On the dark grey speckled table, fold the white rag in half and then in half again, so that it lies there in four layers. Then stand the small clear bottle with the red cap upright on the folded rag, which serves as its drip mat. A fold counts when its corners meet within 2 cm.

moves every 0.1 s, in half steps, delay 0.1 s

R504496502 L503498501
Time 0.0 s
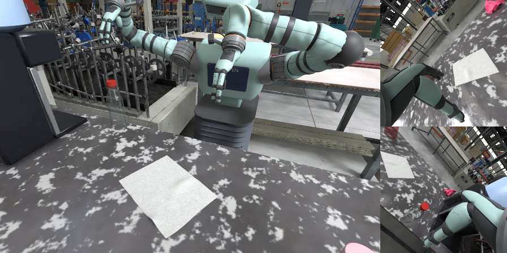C531 R432531452500600500464500407081t513490603i518589604m503590605e426534529 L524553384500600500536500593081t513510603i518411604m503410605e605524392

R502504499 L503506501e502494503
R501522497e502516499 L502524499e504492507
R501540497502500499500e508526505 L501540497502500499500e505502504
R501542497e517524513 L501542497e504512502
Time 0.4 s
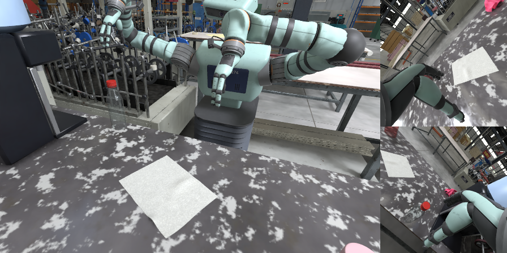C531 R431536452501600501464501407081t513490603i518589604m503590605e427538530 L524559383501600501535499593081t513510603i518411604m503410605e606523393

R503532501e540504529 L503532501e502516503
R507514507498500501500e573462551 L506510506498500501500e505502508
R511494510e572444547 L506492510e505490511
R509486511497500502500e537464521 Le502490506
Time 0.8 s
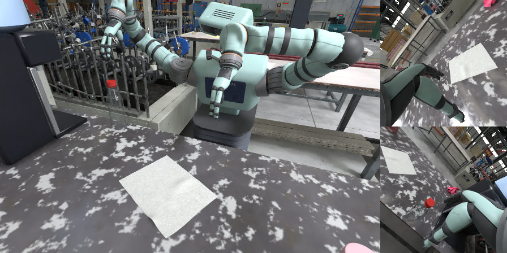C531 R432541452500600501464501407081t513490603i518589604m503590605e439533538 L524563383500600500536499593081t513510603i518411604m503410605e607523395

hold
R497502499 L499502498500500500500
hold
R502498499
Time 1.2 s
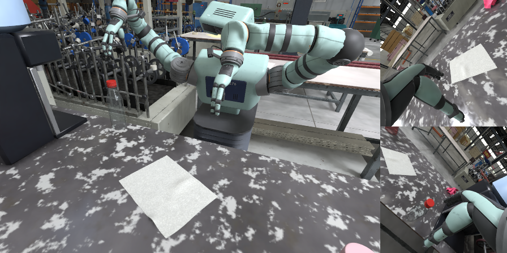C531 R431541452500600500464500407081t513490603i518589604m503590605e441532539 L524563384500600500536500593081t513510603i518411604m503410605e607522395

Li499500500m500511500
L505496504i497500500m500533492
Li496500500m501548473
Li496500500m502541461
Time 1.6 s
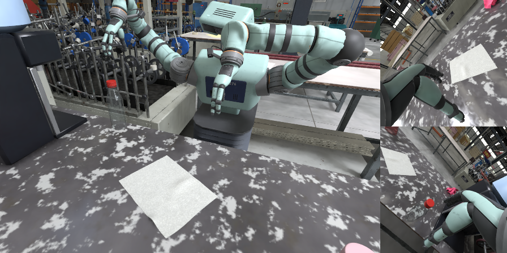C531 R432541452500600500464500407081t513490603i518589604m503590605e441532539 L524563384500600500536500593071t513510603i515411604m503442597e607522395

Lm502521465
hold
hold
hold
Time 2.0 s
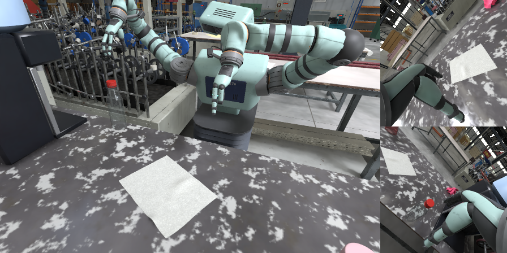C531 R432541452500600500464500407081t513490603i518589604m503590605e441532539 L524563384500600500536500593060t513510603i513412604m505463563e607522395

L493506478497524495500t500496501i500505501
L483516454494548490500t500490501i500510501
L479522445493556488500t500488501i500512501
L480520446491556489500t500487500i500509499
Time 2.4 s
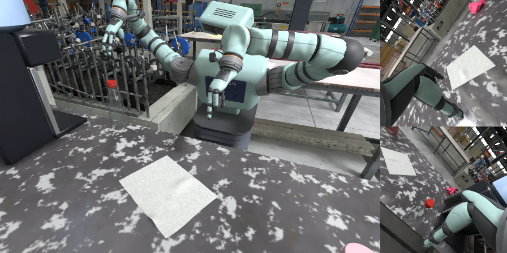C531 R432541452500600500464500407081t513490603i518589604m503590605e441532539 L520566376506600496560500580047t513502605i513422606m505463563e606531390

R502496503 L481518448487558491500t500489500i500508499
L482518450486558492500t500492500i500506500m500500499
L482520450486556492500t500497500i500501500m500501500
L481520448487556494500t500494500i500506500
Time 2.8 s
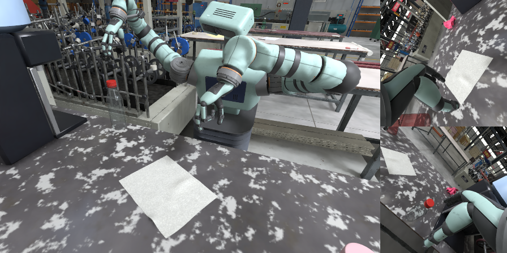C531 R432541452500600500464500407081t513490603i518589604m503590605e441532540 L516570363508598483588500547032t513492605i513430606m505463562e605543385

L481522448485558495500t501486499i501514499m500500498
L484522449485558498500t500498500i500503500m500499500
L484522449483558499500t500504500i500495500
L485524450484556501500m500500501
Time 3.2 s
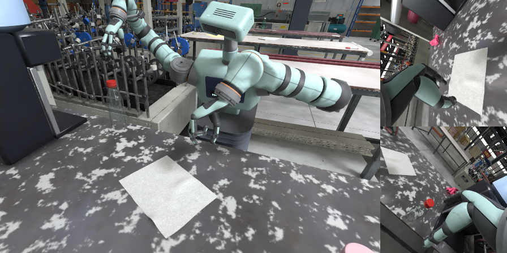C531 R432541452500600500464500407081t513490603i518589604m503590605e441532540 L511576351501596471600501505025t513486604i513435605m505463562e601555382

L484528453485556502500
L486530452483558503500
L487534454483558503500
L488538458484556505500
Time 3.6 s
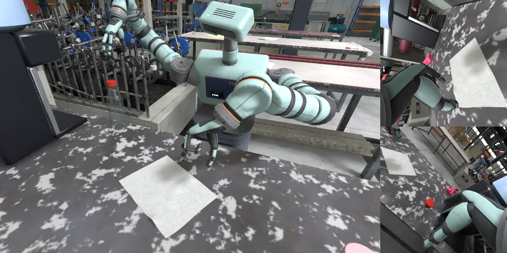C531 R432541452500600500464500407081t513490603i518589604m503590605e441532540 L507583340484592464593501463032t513491604i513430605m505463562e593564381

L491546468485556510500
L496552472486554509500
L498550478490542506500
L498544485492526505500
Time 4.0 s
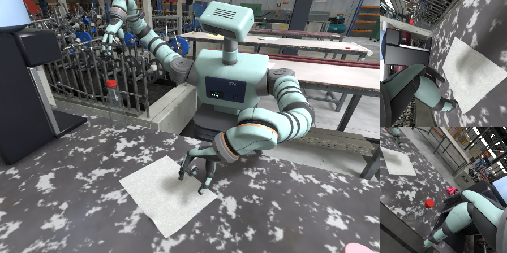C531 R432541452500600500464500407081t513490603i518589604m503590605e441532540 L504594333465588467572502431032t513491604i513430605m505463562e581570383

L500526493495512503500
hold
hold
hold
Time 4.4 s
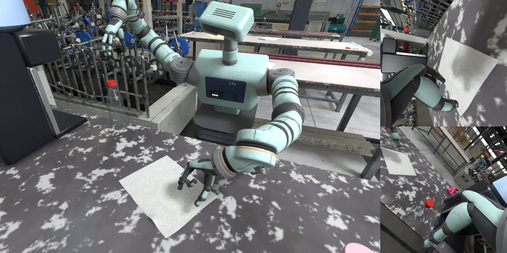C531 R432541452500600500464500407081t513490603i518589604m503590605e441532540 L503598332462586467568502427032t513491604i513430605m505463562e578571384

hold
hold
L503496505
L506494506
L506494506
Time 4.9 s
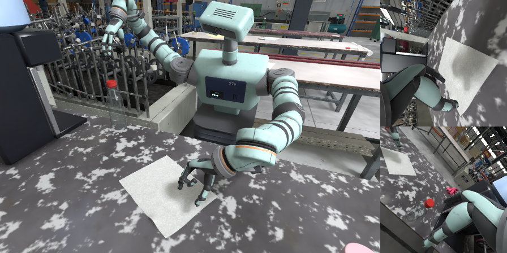C531 R432541452500600500464500407081t513490603i518589604m503590605e441532540 L503598332462586467568501427032t513491604i513430605m505463562e579571384

hold
hold
L504532502
L506566501
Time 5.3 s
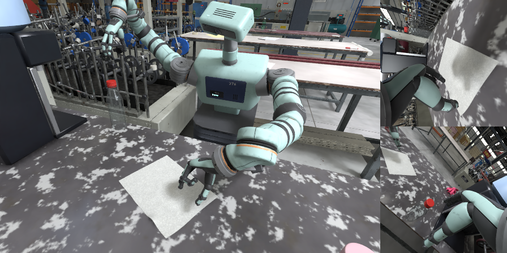C531 R432541452500600500464500407081t513490603i518589604m503590605e441532540 L504600332462586467568501427032t513491604i513430605m505463562e579572384

L507566500
L506544501500500500500t500498500i500502500
L502520506t500494500i500504500
L500504507t500497500i500502500
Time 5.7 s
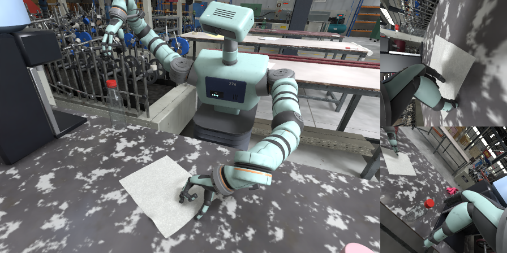C531 R432541452500600500464500407081t513490603i518589604m503590605e441532540 L504611332462586466568501427030t511490604i513432605m505463562e579578384

L500502507t502494500i500505500
L499502506t502483498i501515498m500500498
L499502506t504472494i503525494m500500497
L499502506503500501500t504469491i504529491
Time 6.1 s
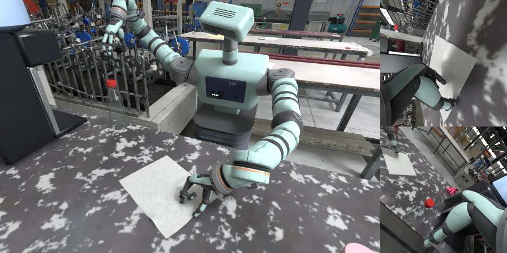C531 R432541452500600500464500407081t513490603i518589604m503590605e441532540 L503611333462586467568501427012t511478603i513444604m505463561e579579385

L500502507t503480494i502518494m500500497
L500498507t501494499i500504500m500500497
L500498507t501499501i500500502
L497498507t501501501i500499502m500500497
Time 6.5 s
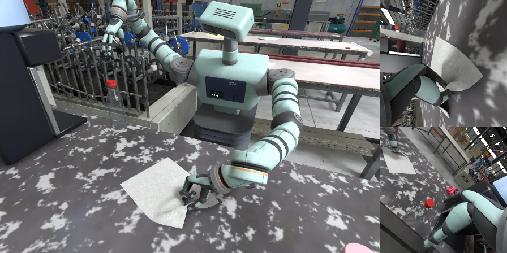C531 R432541452500600500464500407081t513490603i518589604m503590605e441532540 L503611334462587467568502427000t512468602i515454602m506463557e579579385

L497500507501500502500t501501501i499498501
L499500506t501501501i499497501
L500500507t501502502i499496502m500500501
L500500507501500502500t500505502i499495502m500500507
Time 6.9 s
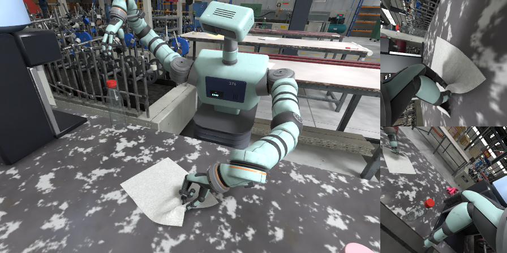C531 R432541452500600500464500407081t513490603i518589604m503590605e441532540 L502611335461586468568503427000t512470603i514452604m506463556e579580385

L499498506t501500501i500499501
L499500506503500501500t502493498i501506498m500500503
L497498507504500502500t502485495i502514495m500500497
L498498508504500502500t503479492i503518492m500500497
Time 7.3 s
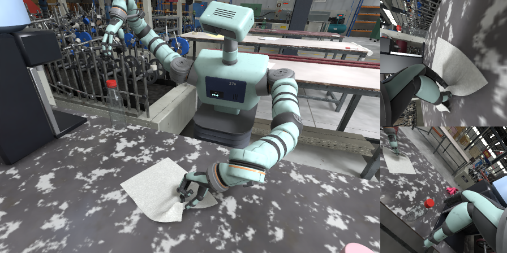C531 R432541452500600500464500407081t513490603i518589604m503590605e441532540 L501611335460587469568505427000t512467603i514454603m506463560e579580385

L500496507506500506500t504477489i504520489m500500497
L500496507507500507500i504520489m500500497
L500496507t503477489i503521489
Lm500500497
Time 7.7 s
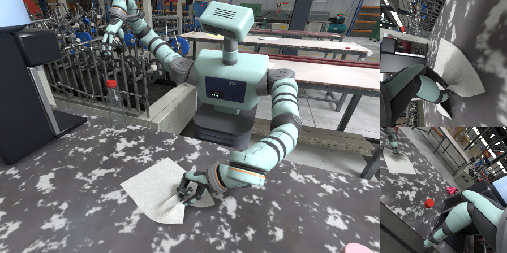C531 R432541452500600500464500407081t513490603i518589604m503590605e441532540 L500611336458586472568510427000t512466603i514454603m506463556e579581385

L502496503501500502500t503483493i503516493
L502494503500500500500t502490497i502509497m500500498
L503476505494500494500t502491497m500500498
L503460505488500489500t502490497m500499498e501468494
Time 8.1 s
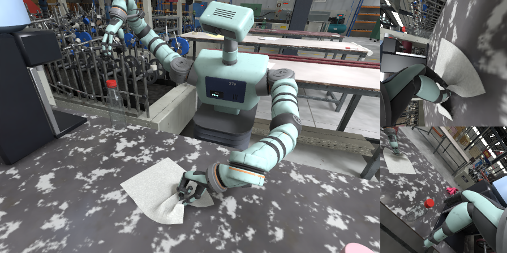C531 R432541452500600500464500407081t513490603i518589604m503590605e441532540 L500609336459586471568508427000t512467603i515454604m506463554e579580385

L502468503t502489496
L504486502496500498500
L504496502
hold
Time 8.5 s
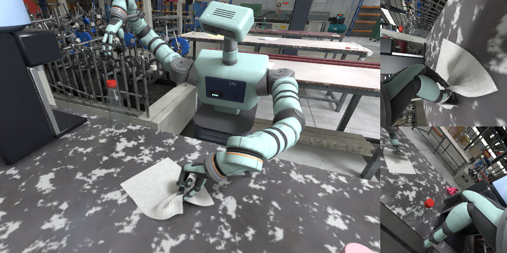C531 R432541452500600500464500407081t513490603i518589604m503590605e441532540 L500605336462587467568502427000t513467604i515454604m506462553e580576384

hold
hold
hold
hold
L491472513499500487500
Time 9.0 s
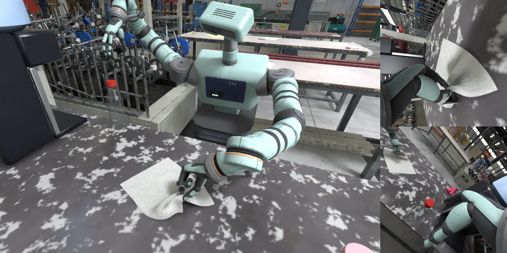C531 R432541452500600500464500407081t513490603i518589604m503590605e441532540 L500605336462587467568502427000t513467604i515454604m506462553e580576384

L477448527499498472500
L464446540495498470500t502488495i501511495
L456460549493498474500t501489496i500510496
L453476553489498476500
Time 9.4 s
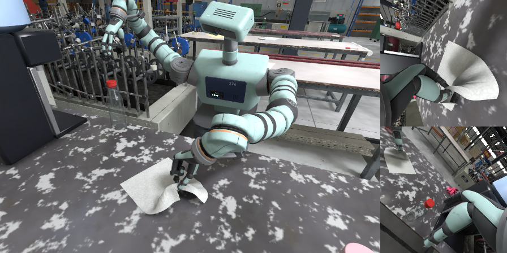C531 R432541452500600500464500407081t513490603i518589604m503590605e441532540 L494597342478591465568488428000t513466604i515454604m506462553e568565388

L453494553487498480500
L453514553484498482500
L457530551482500483500
L463536542483500485500
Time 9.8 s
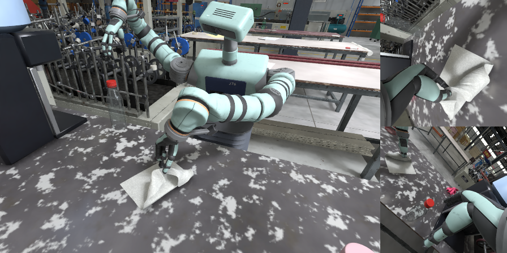C531 R432541452500600500464500407081t513490603i518589604m503590605e441532540 L483598353493589455566470431000t512467604i514454604m506462552e560564393

L472536534483500485500
L483532525483500485500
L490526518484500486500
L494514513490498492500t502493498i501506498m500500502
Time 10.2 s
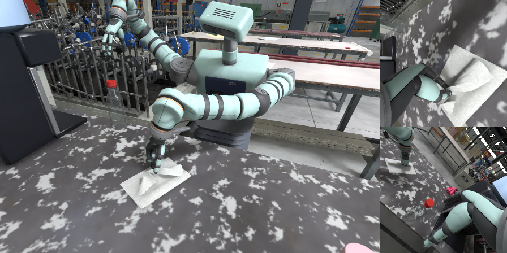C531 R432541452500600500464500407081t513490603i518589604m503590605e441532540 L478606359504583444561454436000t512467604i514454604m506462552e553565397

L496502509t501501500i500499500m500501506
L498496508500500500500t501506501i499494501m499500506
L500494507m499501507
L500492507t501509501i499492501
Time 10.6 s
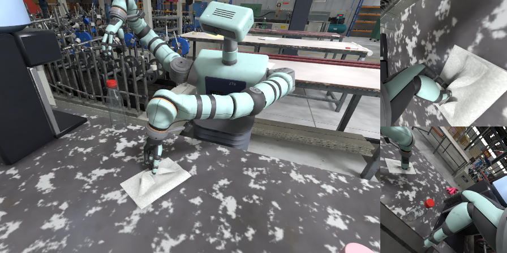C531 R432541452500600500464500407081t513490603i518589604m503590605e441532540 L476607361506581442560450438000t512469604i513451605m505463558e552565399

L502490506t500504500i499497500m500501503
L502486506t500506500i500495500m500500502
L502480506498502501500t500502500i500498500
L502470506497504502500t500505500i500495500
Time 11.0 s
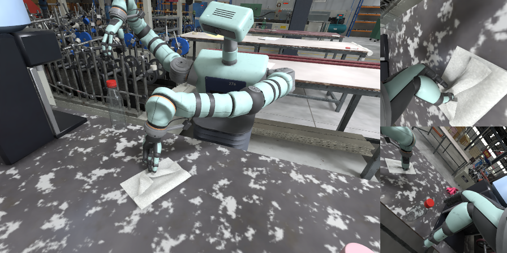C531 R432541452500600500464500407081t513490603i518589604m503590605e441532540 L475605361506581442560450437009t513476605i513446605m505464562e551564399

L502462506498502504500t500502500i500498500
L503460505t500507500i500493500
L504460502498500501500t500502500i500498500
L508452502t500507500i500493500e495470508
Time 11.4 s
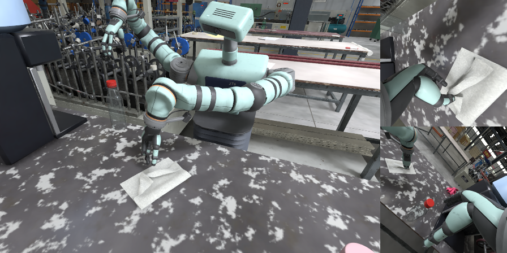C531 R432541452500600500464500407081t513490603i518589604m503590605e441532540 L475598362504580440560451437016t513480605i513441605m505463562e552560399

L514440503500498500500t500511500i500490500
L532428501508488502500t500513500i500488500
L545426500514480503500
L533450500511486502500
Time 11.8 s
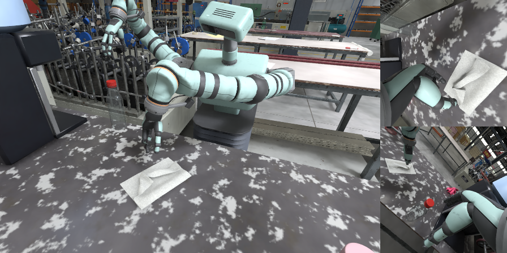C531 R432541452500600500464500407081t513490603i518589604m503590605e441532540 L479584362506582443564453439032t513491605i513430605m505463562e555552398

hold
L502496503500498500500
L501498502
hold
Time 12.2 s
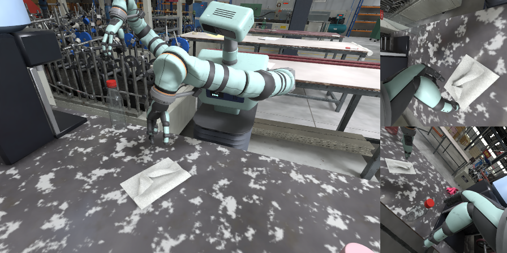C531 R432541452500600500464500407081t513490603i518589604m503590605e441532540 L481581362509584446567455441036t513494605i513428605m505463562e556551397

hold
hold
Ri499500500m500494500
Ri497500500m500472495
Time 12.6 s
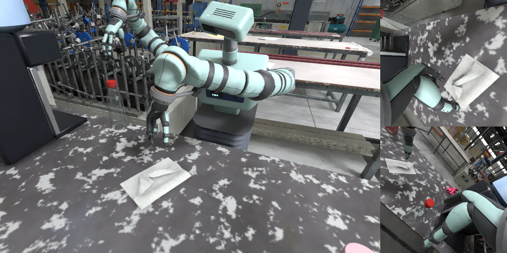C531 R432541452500600500464500407081t513490603i518589604m503590605e441532540 L482581362509584446567455441036t513494605i513428605m505463562e556551397

Ri496500500m501453477
Ri496500500m502456463
Rm502474466
hold
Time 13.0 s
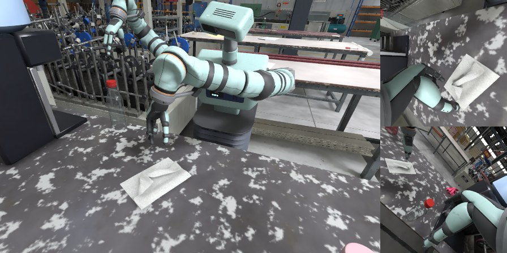C531 R432541452500600500464500407062t513490603i514589604m505541578e441532540 L481581362509584446567455441036t513494605i513428605m505463562e556551397

Rm500498493
Rm500499495
R500496496t500502501i500497501 L509496504501498502500
R481500474502498503500t500508501i500492501m500500497 L538490504507490503500
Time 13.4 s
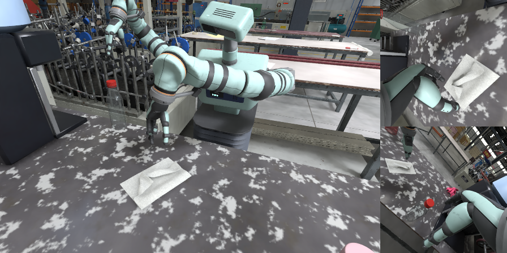C531 R432541452500600500464500407060t513489603i513588604m505536564e440532539 L482581362509584446568456441036t513494605i513428605m505463562e557551397

R462504448503494505500t500511501i500488501 L570484503514480503500
R457506428502492506500t500512501i500489500 L593482501518474505500
R462508422503492508500e419554388 L598478502519474507500e601496457
R485510431502494506500t500506499i500495499 L585480503518476505500e587494473
